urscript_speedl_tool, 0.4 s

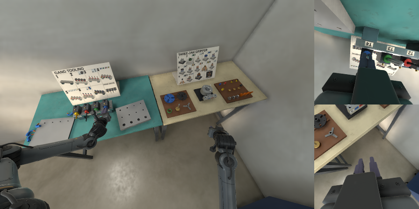R 379 693 215, 26 79 56, 95 -11 -29, 20. L -400 719 372, -21 42 88, -97 3 -25, 5. Base. Head 15 60. Camera 1675, 0 86 51, 100 0 0

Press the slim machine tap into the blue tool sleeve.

speedl(in_tool([0.000, 0.000, 0.000, 0.00, 0.00, 0.00]), a=5) # right
rq_move(200) # right
speedl(in_tool([0.002, -0.003, 0.000, 0.04, -0.02, -0.05]), a=5) # left
rq_move(255) # left
set_base([0.000, 0.000, 0.000])
set_head([0.00, 0.00])
